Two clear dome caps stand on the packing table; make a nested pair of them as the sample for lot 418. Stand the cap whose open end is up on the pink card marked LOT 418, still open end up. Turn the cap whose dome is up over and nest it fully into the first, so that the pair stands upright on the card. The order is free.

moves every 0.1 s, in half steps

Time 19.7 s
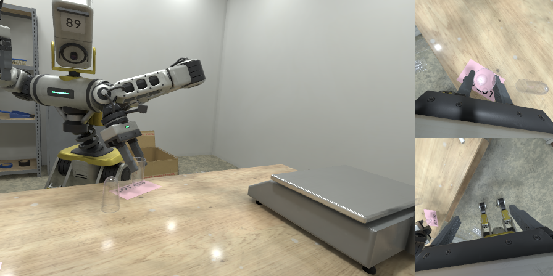C511 R356510419500600500403500524110e302486455 L457562419552584487475501403040e484493466

L498510499
hold
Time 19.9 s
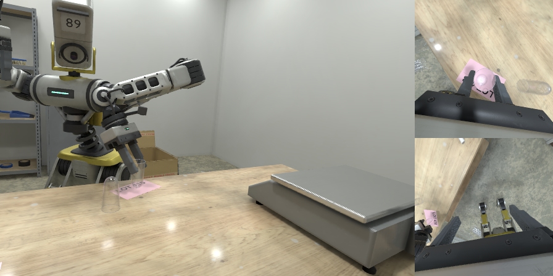C511 R356510419500600500403500525110e302486455 L457564419552584487474501403040e484493465

hold
hold
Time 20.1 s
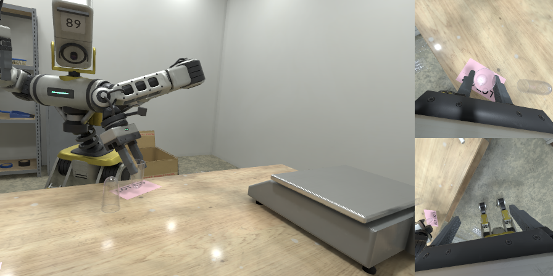C511 R356510419500600500403500525110e302486455 L457564418552584487474501403040e484493465

L500500500500498500522
hold
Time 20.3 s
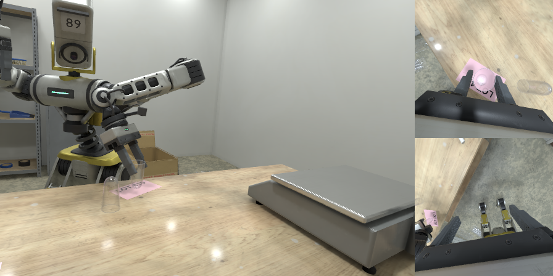C511 R356510419500600500403500524110e302486455 L457564418552584487475501403061e484493465

hold
hold
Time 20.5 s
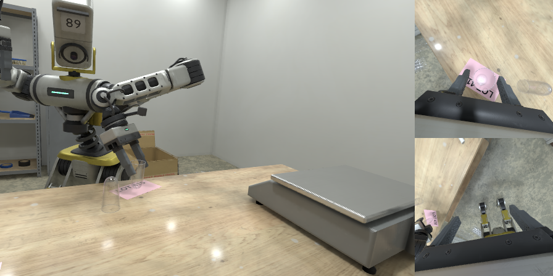C511 R356510419500600500403500524110e302486455 L457564418552584487475501403062e484493465

L497494501502500501500
L490482502501498503500
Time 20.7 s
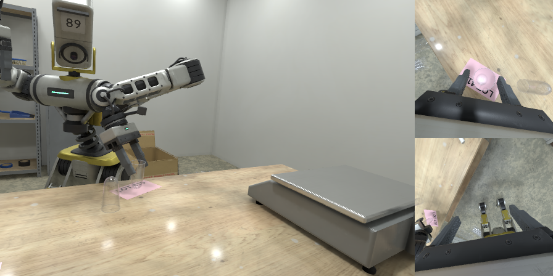C511 R356510419500600500403500524110e302486455 L457563419552585488476501403062e484492465

L483464503501494507504
L475448506504492511500
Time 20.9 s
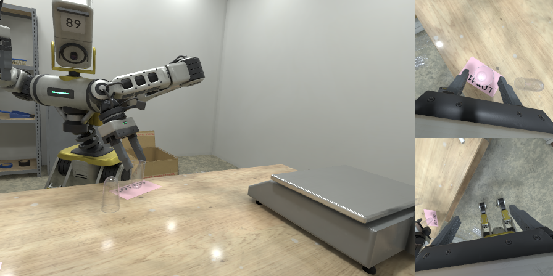C511 R356510419500600500403500524110e302486455 L455558419549586490478501402066e484491465

L478450500505490518500
L488468488504492524500
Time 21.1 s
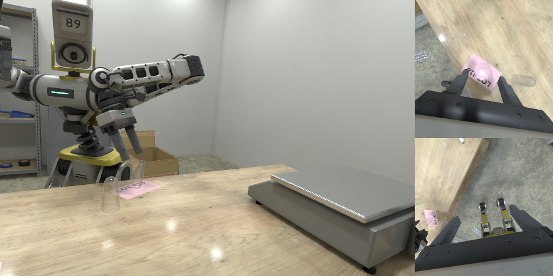C511 R356510419500600500403500524110e302486455 L452553419543590493482501402066e484490467

L501486476505494531500
L506496469506494534500
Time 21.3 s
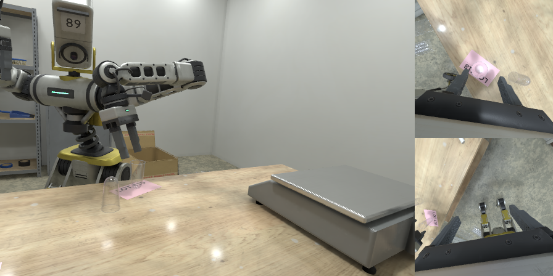C511 R356510419500600500403500525110e302486455 L453552416532595495483501401066e486493469

L509502467505496536505
L509504467505496536500
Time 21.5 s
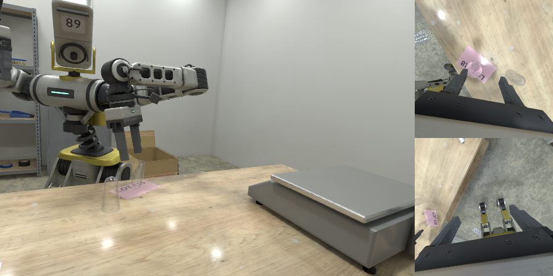C511 R356510419500600500403500525110e302486455 L453552412518598498485500401071e488498470

L509504467505496536497
L509502467505496536500
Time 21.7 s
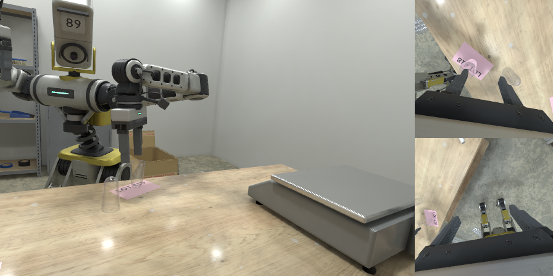C511 R356510419500600500403500524110e302486455 L455552408505600500486501401068e489503470

L509502467505496536500
L509502467504496538500
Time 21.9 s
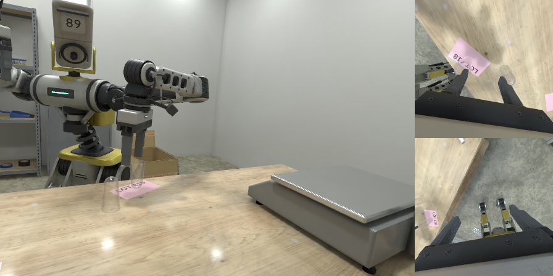C511 R356510419500600500403500524110e302486455 L456553405491600502488501401068e490505469

L509504467502496537500
L509504467502494537500
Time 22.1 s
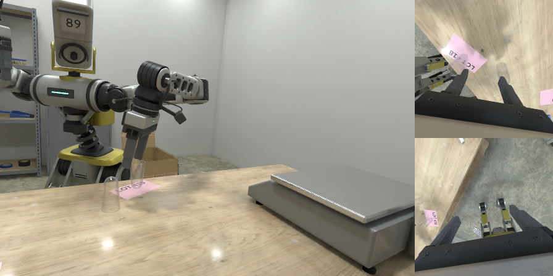C511 R356510419500600500403500524110e302486455 L457553401476597503489501401068e490506469

L509504467503494535504
L509504467503496535500
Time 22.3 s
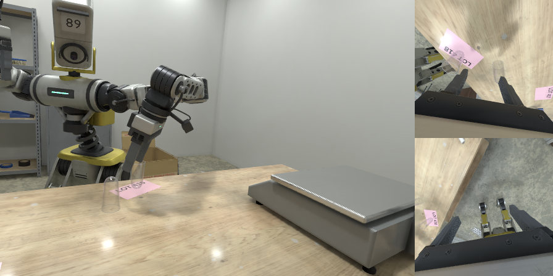C511 R356510419500600500403500524110e302486455 L458553398463593504491501400072e489506467

L509504467502496537500
L509504467502496537497
